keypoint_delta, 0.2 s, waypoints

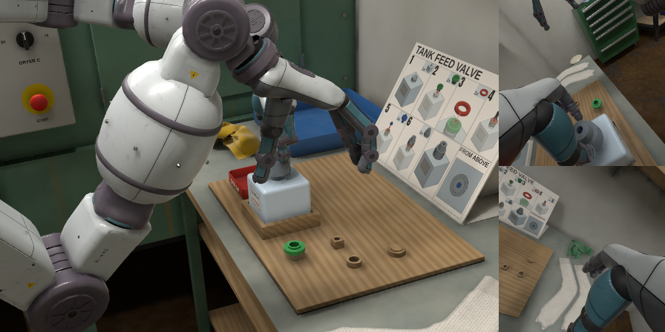R 57 407 856, 1 100 0, 98 -1 18, 119, tips 21 -13 152, 30 130 154, 6 130 155. L 13 557 1250, 0 100 -1, -36 1 93, 32, tips 21 -22 153, 21 -94 155, 8 -55 93. Base. Camera 732, -3 43 90, 100 7 0

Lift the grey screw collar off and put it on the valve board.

R500500500501501500501501500 L502500499509500499485500502t500500500i500501500m500500500 B500500500
